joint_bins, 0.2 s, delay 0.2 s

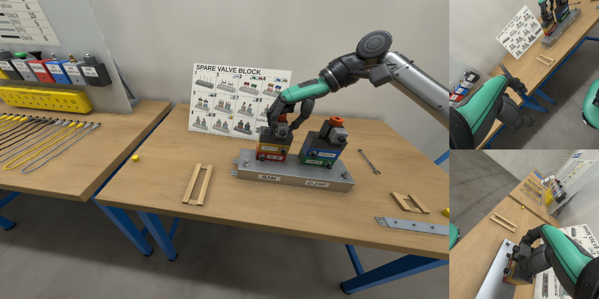R joints 85 60 -53 93 113 -82 -38, 527 -216 198, -2 12 -99, 30 95 11, 22, tips 13 31 123, 24 67 125, 7 69 125, -10 43 56, -22 42 51. L joints 99 124 -41 134 133 -84 -8, 269 330 302, -1 0 -100, -86 50 1, 55, tips 15 -12 124, 24 -81 125, 6 -82 126, -9 -40 66, -22 -39 59. Torso joints 176. Base. Camera 183 -10 429, 76 -10 -65, -11 -99 2

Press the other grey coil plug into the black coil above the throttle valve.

128 128 128 128 128 128 128 76 128 126 128 128 129 128 128 130 128 128 128 128 128 128 128 128 128 128 128 128 128 128 145 128 128 128 128 128 128 128 128 128 128 128 128 128 128 128 128 128 128 128
